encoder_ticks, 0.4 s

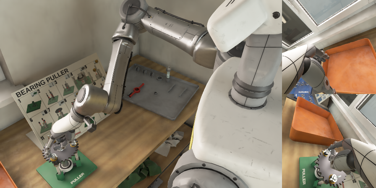R joints 91 42 -113 122 27 -49 98, 553 15 155, 0 0 -100, 82 57 0, 0, tips 27 86 102, 33 117 131, 5 43 70, -11 41 63. L joints 35 63 -12 127 54 -100 51, 596 376 341, 0 0 -100, -99 -11 0, 104, tips 9 10 133, 25 -112 135, 6 -113 135, -11 -113 131. Torso joints 781. Base. Camera 88 408 854, 33 -70 -63, -91 -42 0
3083,2522,766,3440,2358,1495,3160,0,27,86,102,33,117,131,5,43,70,-11,41,63,2443,2760,1910,3491,2657,914,2633,104,9,10,133,25,-112,135,6,-113,135,-11,-113,131,781,0,0,2048

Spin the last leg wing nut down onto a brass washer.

3068,2561,752,3502,2310,1465,3181,0,28,86,102,31,119,131,5,43,69,-11,41,63,2440,2761,1912,3491,2657,915,2632,104,9,10,133,25,-112,135,6,-113,135,-11,-113,131,781,0,0,2048
